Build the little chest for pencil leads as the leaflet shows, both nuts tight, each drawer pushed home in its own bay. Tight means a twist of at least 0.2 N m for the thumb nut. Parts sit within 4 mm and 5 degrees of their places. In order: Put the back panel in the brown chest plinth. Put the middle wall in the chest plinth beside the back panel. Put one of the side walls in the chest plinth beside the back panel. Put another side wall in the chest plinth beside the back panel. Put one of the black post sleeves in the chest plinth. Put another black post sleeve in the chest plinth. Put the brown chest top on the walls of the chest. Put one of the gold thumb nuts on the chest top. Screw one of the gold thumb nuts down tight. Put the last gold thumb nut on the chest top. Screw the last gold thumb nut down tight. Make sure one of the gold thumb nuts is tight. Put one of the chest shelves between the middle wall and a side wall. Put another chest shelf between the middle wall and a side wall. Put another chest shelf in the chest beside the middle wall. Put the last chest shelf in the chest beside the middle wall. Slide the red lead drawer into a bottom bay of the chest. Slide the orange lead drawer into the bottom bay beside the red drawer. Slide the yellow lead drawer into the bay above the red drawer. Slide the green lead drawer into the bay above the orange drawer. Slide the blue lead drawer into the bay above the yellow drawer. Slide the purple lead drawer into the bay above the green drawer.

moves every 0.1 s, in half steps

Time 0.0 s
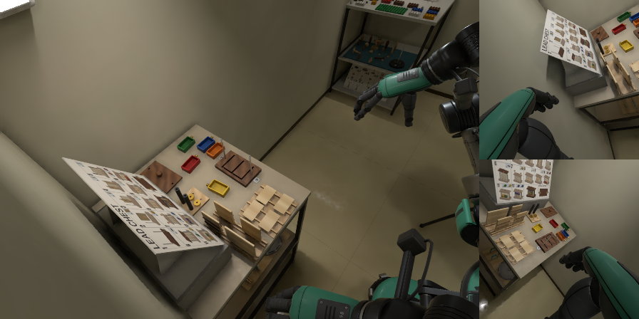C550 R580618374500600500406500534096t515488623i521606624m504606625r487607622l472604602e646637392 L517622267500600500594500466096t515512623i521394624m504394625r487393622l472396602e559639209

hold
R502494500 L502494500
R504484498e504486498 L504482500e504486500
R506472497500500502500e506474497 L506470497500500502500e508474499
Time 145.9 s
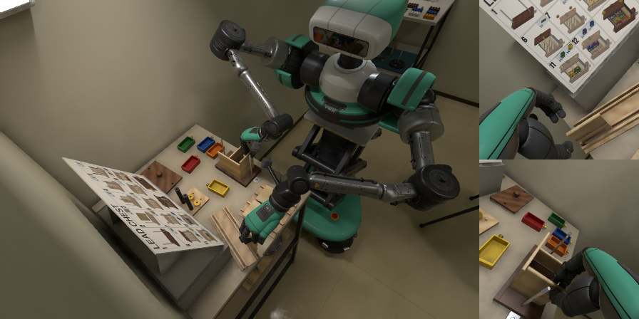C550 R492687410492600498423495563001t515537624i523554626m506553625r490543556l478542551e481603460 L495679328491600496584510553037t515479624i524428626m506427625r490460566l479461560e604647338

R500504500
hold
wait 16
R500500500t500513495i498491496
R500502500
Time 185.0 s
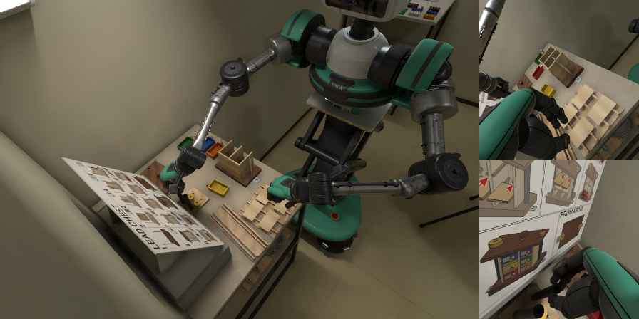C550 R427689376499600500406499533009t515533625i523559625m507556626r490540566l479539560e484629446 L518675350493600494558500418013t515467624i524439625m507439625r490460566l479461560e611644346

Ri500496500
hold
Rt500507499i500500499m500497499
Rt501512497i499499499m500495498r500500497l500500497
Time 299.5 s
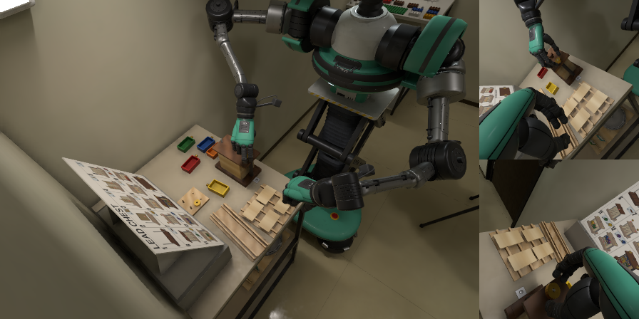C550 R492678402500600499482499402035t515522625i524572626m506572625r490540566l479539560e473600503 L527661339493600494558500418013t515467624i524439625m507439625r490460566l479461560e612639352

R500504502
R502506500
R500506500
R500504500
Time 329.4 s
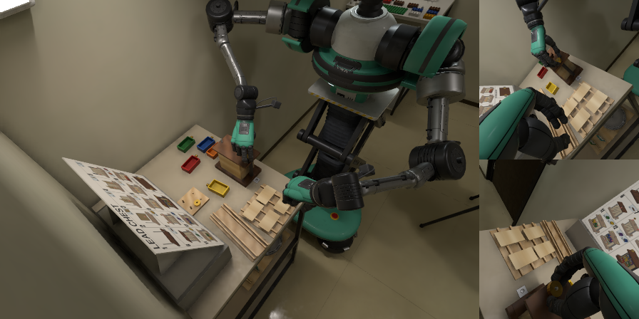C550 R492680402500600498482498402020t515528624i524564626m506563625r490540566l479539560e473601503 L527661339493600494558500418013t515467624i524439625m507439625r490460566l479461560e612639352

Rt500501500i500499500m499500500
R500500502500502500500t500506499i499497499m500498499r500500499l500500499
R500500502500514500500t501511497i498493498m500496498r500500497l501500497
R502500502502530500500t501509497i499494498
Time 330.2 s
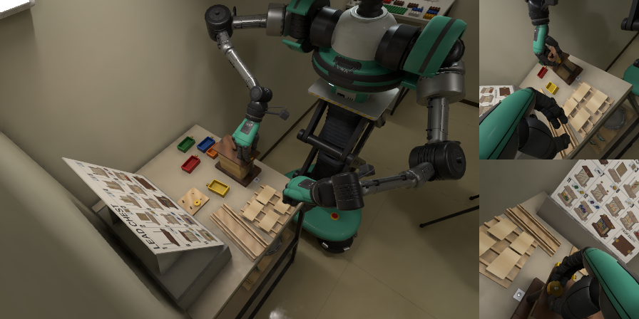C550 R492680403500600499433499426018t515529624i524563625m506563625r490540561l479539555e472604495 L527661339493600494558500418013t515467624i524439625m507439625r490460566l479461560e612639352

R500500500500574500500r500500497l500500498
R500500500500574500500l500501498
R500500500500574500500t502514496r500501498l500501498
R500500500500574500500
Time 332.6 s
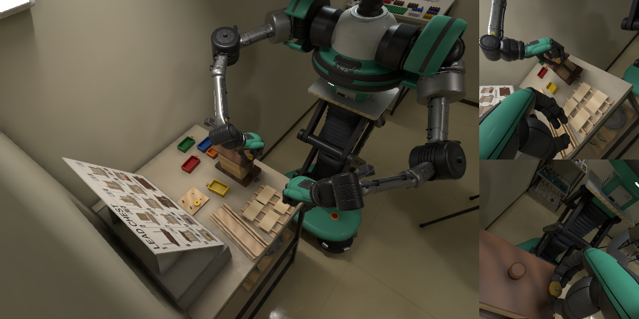C550 R492680402499600500580501559018t515529624i524562625m506562625r490542556l478542551e479608461 L527661339493600494558500418013t515467624i524439625m507439625r490460566l479461560e612639353

R500500502500572500500
R500500500500572498500
R500500500498572498500
R500500502498574500500
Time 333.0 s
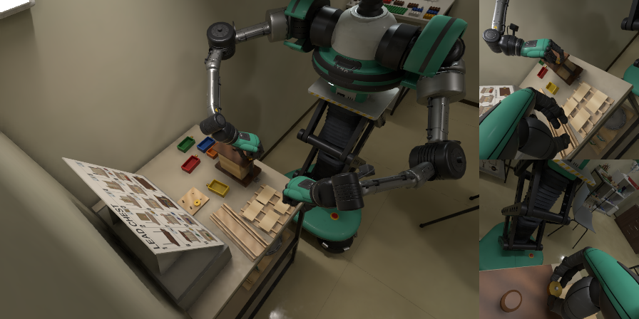C550 R492680402499600500600501509018t515529624i524562625m506562625r490542556l478542551e475609473 L527661339493600494558500418013t515467624i524439625m507439625r490460566l479461560e612639353

R502500502498574500500
R502500502498572498500t504514496i498493498m501495498
R500500502498570498500
R502500502498566500500
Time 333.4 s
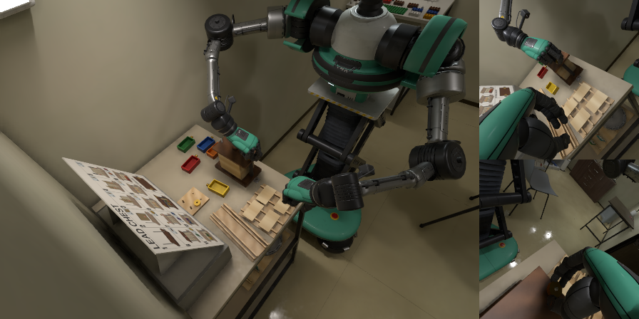C550 R492680402500600500590500456018t516529624i524562625m507562625r490542556l478542551e472608487 L527661339493600494558500418013t515467624i524439625m507439625r490460566l479461560e612639353

R502500502498554500500
R502500502500538498500
R502500502500520500500
hold
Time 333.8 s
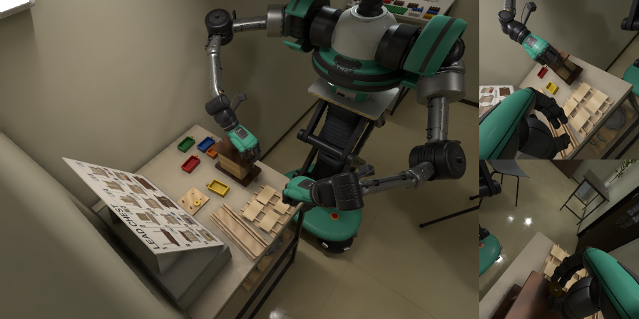C550 R492680402500600499576500435018t516529624i524562625m507562625r490542556l478542551e472607495 L527661339493600494558500418013t515467624i524439625m507439625r490460566l479461560e612639353

hold
Rt502512497i499494498m500496498
R502500502500500500500t501505499i500498499m500498499
Rt500499500i500501500m500501500
Rt500499500i500501500m500501500
Rt501498500i500502500m500502500
Rt501498500i500503500m500502500
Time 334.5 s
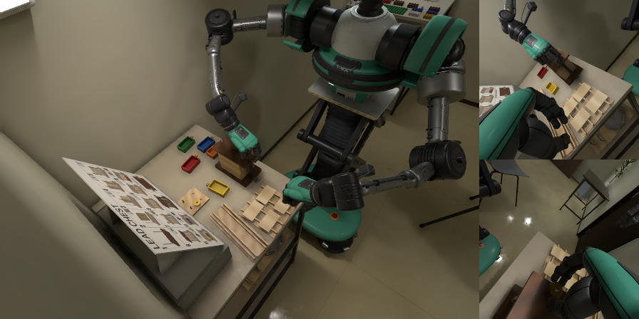C550 R492680402500600499576500435023t516526624i524564625m507564625r490542556l478542551e472607495 L527661339493600494558500418013t515467624i524439625m507439625r490460566l479461560e612639353

Rt501495500i500506500m500506500r500500501l500500501
Rt500494500i500508500m500508500r500500503l501498503
Rt499496500r500499503l501497504
Rt499499500r500498507l500499504
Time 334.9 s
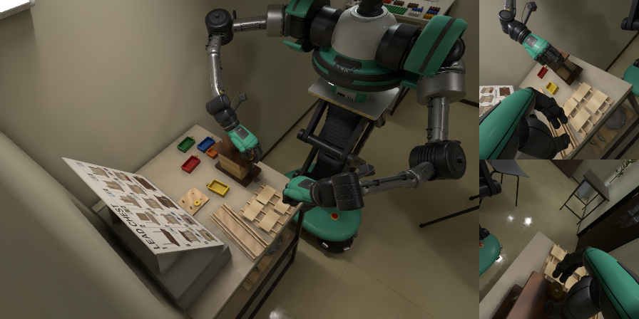C550 R492681402500600499576500435036t516521624i524572625m507572625r490542559l479540554e472607495 L527661339493600494558500418013t515467624i524439625m507439625r490460566l479461560e612639353

Rl500500503
Rr500500504l500500503
R500500500500498500500r500500502
R500500500500484500500r500500502l500500502
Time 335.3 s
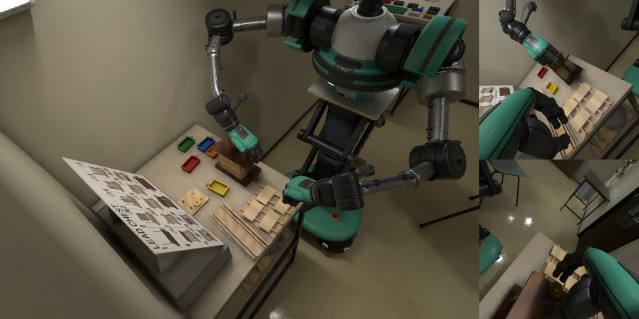C550 R492681402500600499578500437036t515521624i524572625m507572625r490541565l478540558e472607495 L527661339493600494558500418013t515467624i524439625m507439625r490460566l479461560e612639353

R500498500500466500500
R500498500500446500500l500500501
R500500500502428502500l501499501
R500500500502420502500
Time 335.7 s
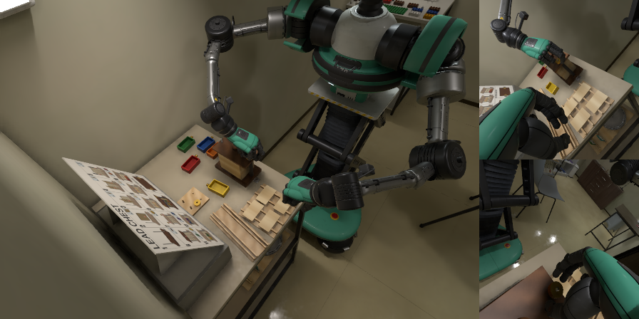C550 R492681402499600499597501477036t515521624i524572625m507572625r490540566l479539559e472609486 L527661339493600494558499418013t515467624i524439625m507439625r490460566l479461560e612639353

R500498498500418500500
R502498498500418500500e515498424
R502500500502418502500
R500500500502418504500
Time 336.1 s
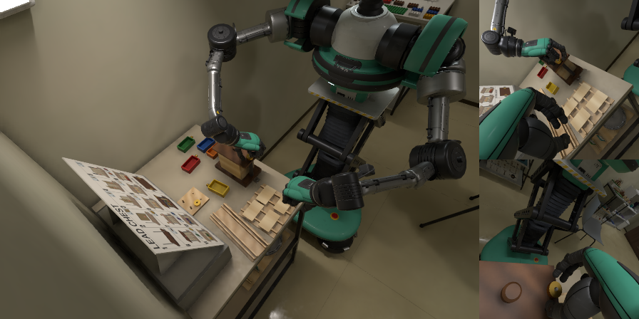C550 R492680402500600499593501538036t515521624i524572625m507572625r490540566l479539559e475609470 L527661339493600494558500418013t515467624i524439625m507439625r490460566l479461560e612639353

R500502500502418502500
R500500500502418502500
R498500500500418502500
R498500500500418504500
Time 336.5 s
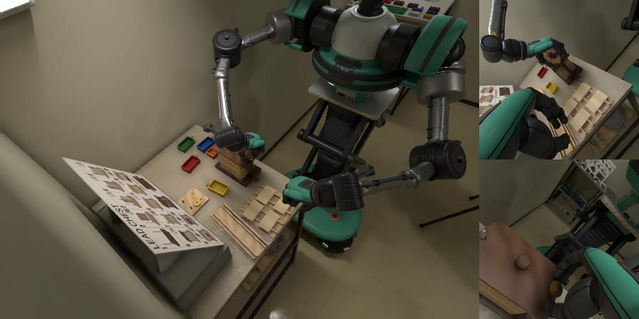C550 R492681402500600499554501584036t515521624i524572625m507572625r490540566l479539559e480609459 L527661339493600494558500418013t515467624i524439625m507439625r490460566l479461560e612639353

R500500502500418504500
R500498500500416502500e515474472
R498498500502418502500e515458474
R500498500502418504500
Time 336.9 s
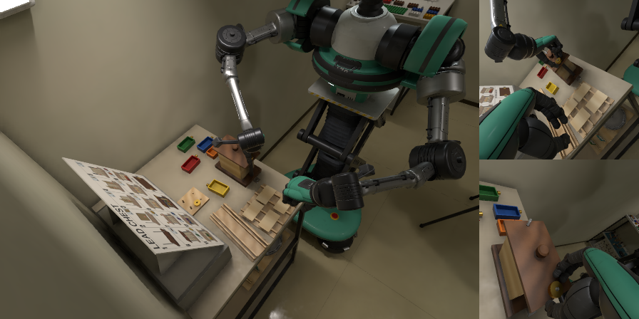C550 R492681402499600499494501600036t515521624i524572625m507572625r490540566l479539559e483604453 L527661339493600494558500418013t515467624i524439625m507439625r490460566l479461560e612639353

R500500502500418502500
R500498502500418502500
R500498502500420502500
R500498500500420502500e497468512
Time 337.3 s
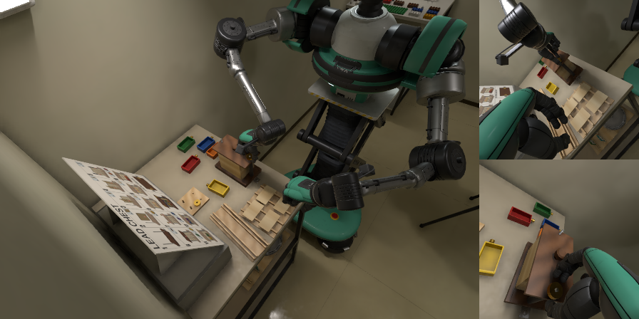C550 R492681402499600499437500578036t515521624i524572625m507572625r490540566l479539559e483598454 L527661339493600494558500418013t515467624i524439625m507439625r490460566l479461560e612639353

R500500500500418500500
R500498500502418500500e487480530
R500500502502420502500
R502498500500420502500
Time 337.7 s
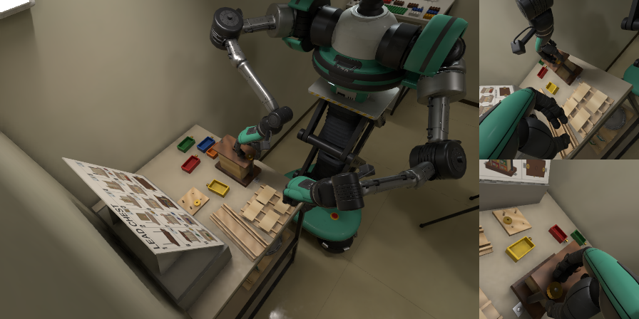C550 R492681402499600499404499526036t515521624i524572625m507572625r490540566l479539559e481593459 L527661339493600494558500418013t515467624i524439625m507439625r490460566l479461560e612639353

R502498500500420500500
R502500502500418500500
R500500502500418500500e478496569
R500498502500420500500e474518584
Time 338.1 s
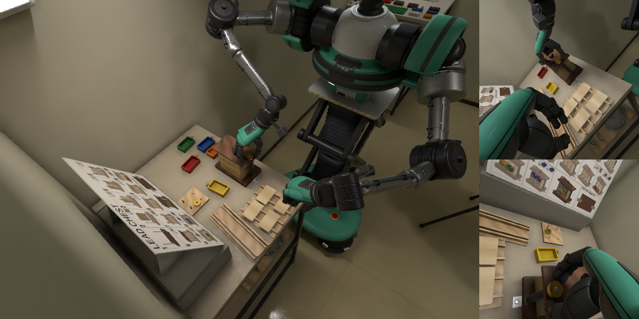C550 R492680402499600500406499465036t515521624i524572625m507572625r490540566l479539559e477590471 L527661339493600494558500418013t515467624i524439625m507439625r490460566l479461560e612639353

R500498502498420500500e473534598
R500500502498418500500e480544603
R498500502500418500500e490542600
R498502500500422500500e496538587
